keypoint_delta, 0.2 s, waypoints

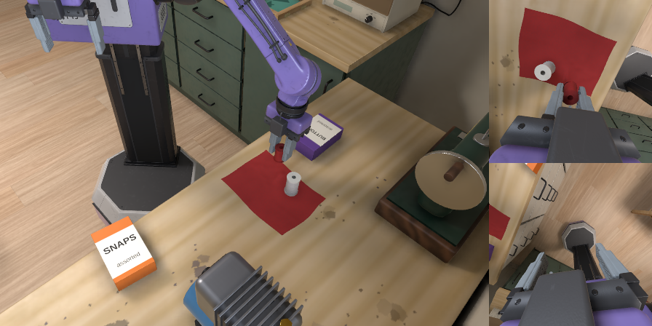R -326 441 686, 0 100 0, -100 0 2, 94. L 115 676 628, -6 100 -7, -75 0 66, 29. Camera 763, 3 75 66, 100 -4 0

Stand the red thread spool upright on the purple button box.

R500500500 L541494542522500483479500520
